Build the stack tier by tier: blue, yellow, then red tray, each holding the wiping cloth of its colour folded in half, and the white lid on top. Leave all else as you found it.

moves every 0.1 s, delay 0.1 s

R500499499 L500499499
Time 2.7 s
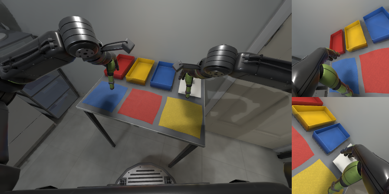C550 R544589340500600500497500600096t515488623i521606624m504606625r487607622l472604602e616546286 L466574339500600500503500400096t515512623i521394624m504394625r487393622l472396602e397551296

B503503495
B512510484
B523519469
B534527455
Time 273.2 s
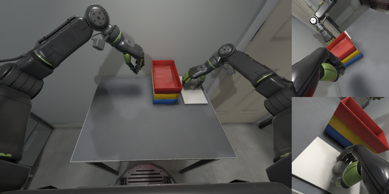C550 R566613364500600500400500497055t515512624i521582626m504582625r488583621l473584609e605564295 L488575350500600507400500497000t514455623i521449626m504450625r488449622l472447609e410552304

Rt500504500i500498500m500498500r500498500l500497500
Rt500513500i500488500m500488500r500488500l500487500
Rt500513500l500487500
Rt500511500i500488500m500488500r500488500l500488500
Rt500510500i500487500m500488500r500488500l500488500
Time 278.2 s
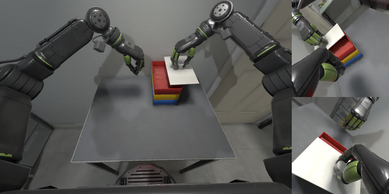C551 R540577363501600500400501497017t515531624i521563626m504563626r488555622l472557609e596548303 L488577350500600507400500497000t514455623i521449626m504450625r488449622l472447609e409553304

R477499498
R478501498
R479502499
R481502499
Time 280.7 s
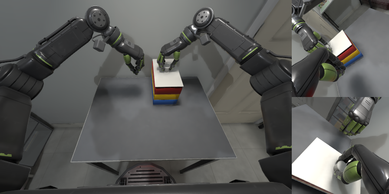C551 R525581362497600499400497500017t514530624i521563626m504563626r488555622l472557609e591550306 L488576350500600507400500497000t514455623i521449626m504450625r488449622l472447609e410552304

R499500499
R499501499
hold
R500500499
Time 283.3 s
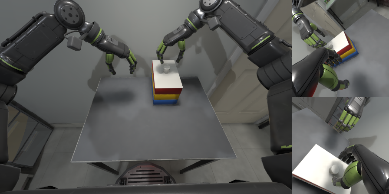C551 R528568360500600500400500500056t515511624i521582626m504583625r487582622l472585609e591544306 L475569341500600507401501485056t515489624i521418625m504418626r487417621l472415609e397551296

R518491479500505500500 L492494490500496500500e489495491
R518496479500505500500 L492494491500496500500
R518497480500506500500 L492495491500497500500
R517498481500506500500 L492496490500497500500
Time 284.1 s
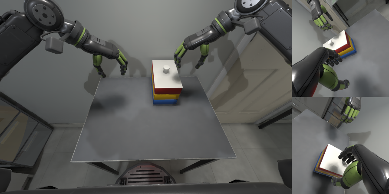C550 R543564344500600500401500516056t515511624i521582626m504583625r487582622l472585609e611544292 L468566333500600507404502473056t515489624i521418625m504418626r487417621l472415609e388549288

R519498481500506500500 L492496489500497500500
R519498480500505500500 L492496489500497500500
R520498479499505500500 L492497489500496500500
R520498480499505500500 L493497489500496500500
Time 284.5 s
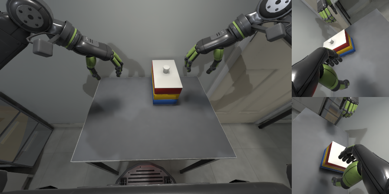C550 R552564336500600501403500524056t515511624i521582626m504583625r487582622l472585609e619545282 L464565329500600507405502468056t515489624i521418625m504418626r487417621l472415609e384548284

R518499481500505500500 L493497490500497499500
R514499485500504500500 L494497492500498499500
R509499489 L496498494
R504499495500501500500 L498499497500499500500
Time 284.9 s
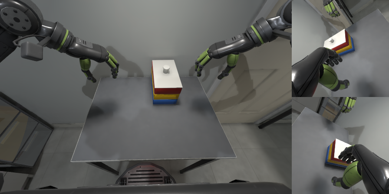C550 R559563329500600500405500531056t515511624i521582626m504583625r487582622l472585609e625546273 L462564326501600507407503464056t515489624i521418625m504418626r487417621l472415609e381548281

R501499498
hold
hold
hold
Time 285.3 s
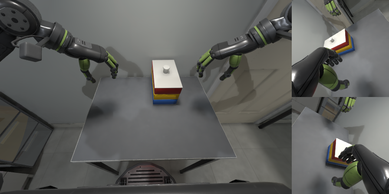C550 R559564328500600500405500531056t515511624i521582626m504583625r487582622l472585609e626547271 L461564325500600507407503463056t515489624i521418625m504418626r487417621l472415609e381548280

hold
hold
hold
hold
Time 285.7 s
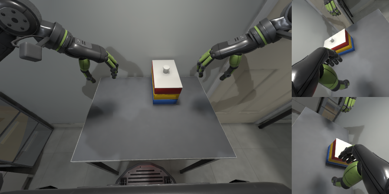C550 R559564328500600500405500531056t515511624i521582626m504583625r487582622l472585609e626547271 L461564325500600507407503463056t515489624i521418625m504418626r487417621l472415609e381548280

hold
hold
hold
hold
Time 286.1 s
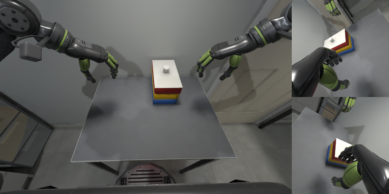C550 R559564328500600500405500531056t515511624i521582626m504583625r487582622l472585609e626547271 L461564325500600507407503463056t515489624i521418625m504418626r487417621l472415609e381548280

done
